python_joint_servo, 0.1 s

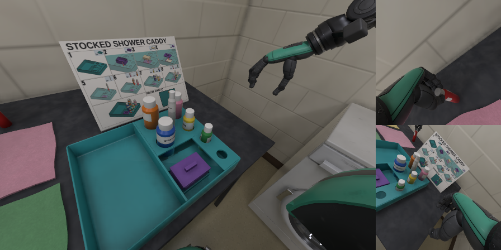R joints 61 111 -35 105 126 -69 -31, 425 -444 216, 0 0 -100, 84 54 0, 57, tips 15 11 124, 21 82 126, 4 83 125, -13 83 121, -28 85 109. L joints 110 33 -93 38 81 -60 20, 765 365 134, 1 0 -100, -98 -22 -1, 14, tips 15 -31 124, 21 -60 126, 4 -60 126, -12 -54 122, -28 -56 110. Torso joints 171. Base. Head -26 32. Camera 176 -39 398, 63 -37 -68, -42 -90 10
right.servo_j([1.070, 1.930, -0.603, 1.829, 2.202, -1.208, -0.547])
right.gripper.move(0.057)
right.move_thumb(0.015, 0.011, 0.124)
right.move_index(0.021, 0.082, 0.126)
right.move_middle(0.004, 0.083, 0.125)
right.move_ring(-0.013, 0.083, 0.121)
right.move_little(-0.028, 0.085, 0.109)
left.servo_j([1.926, 0.578, -1.626, 0.667, 1.414, -1.052, 0.354])
left.gripper.move(0.014)
left.move_thumb(0.015, -0.031, 0.124)
left.move_index(0.021, -0.060, 0.126)
left.move_middle(0.004, -0.060, 0.126)
left.move_ring(-0.012, -0.054, 0.122)
left.move_little(-0.028, -0.056, 0.110)
torso.move(0.171)
base.move(0.000, 0.000, 0.000)
head.move(-0.450, 0.551)

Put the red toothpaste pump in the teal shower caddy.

right.servo_j([1.071, 1.932, -0.605, 1.830, 2.204, -1.207, -0.549])
right.move_thumb(0.015, 0.010, 0.124)
right.move_ring(-0.012, 0.083, 0.121)
right.move_little(-0.027, 0.085, 0.109)
left.servo_j([1.947, 0.584, -1.619, 0.677, 1.411, -1.076, 0.354])
left.gripper.move(0.000)
left.move_thumb(0.016, -0.043, 0.120)
left.move_index(0.021, -0.052, 0.124)
left.move_middle(0.004, -0.056, 0.124)
head.move(-0.448, 0.551)
